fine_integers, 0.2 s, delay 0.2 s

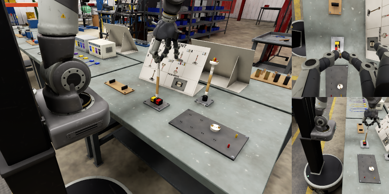R 511 37 264, 4 26 -96, 99 8 7, 4, tips 0 -15 176, 30 95 176, 0 12 178, -30 97 176. Camera -52 -535 504, 56 66 -50, 77 -64 2
51057,3727,26375,-20041,-21994,-3398,370,0,-1477,17583,3034,9458,17595,0,1223,17796,-3034,9662,17595

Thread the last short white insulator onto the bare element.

51065,3757,26342,-20043,-21998,-3406,6948,0,-6058,18304,3034,11253,16579,0,5606,18378,-3034,11236,16684
